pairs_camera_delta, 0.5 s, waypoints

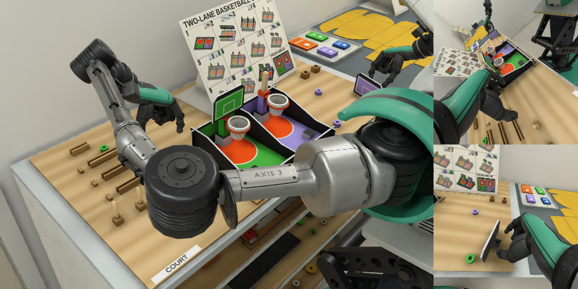R 511 -205 1283, -40 83 39, -45 -55 70, 26, tips 15 18 125, 15 76 126, 6 44 74, -10 40 66, -21 39 60. L -117 -20 868, 4 81 58, -80 37 -47, 50, tips 15 -2 125, 15 -91 125, 6 -44 74, -10 -41 65, -22 -39 60. Base. Camera 707, 0 -78 -62

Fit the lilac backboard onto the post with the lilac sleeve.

R: position x=-16 y=+33 z=+17 rotation rx=+0.5 ry=+0.0 rz=+0.1 grip=-1 thumb thumb_x=+0 thumb_y=+0 thumb_z=+0 index index_x=+0 index_y=+0 index_z=+0 middle middle_x=+0 middle_y=+0 middle_z=+0 ring ring_x=+0 ring_y=+0 ring_z=+0 little little_x=+0 little_y=+0 little_z=+0 | L: position x=+0 y=+0 z=+0 grip=-1 thumb thumb_x=+0 thumb_y=-1 thumb_z=+0 index index_x=+0 index_y=+1 index_z=+0 middle middle_x=+0 middle_y=+0 middle_z=+0 ring ring_x=+0 ring_y=+0 ring_z=+0 little little_x=+0 little_y=+0 little_z=+0 | base forward=+0 left=+0 turn_left=+0.0
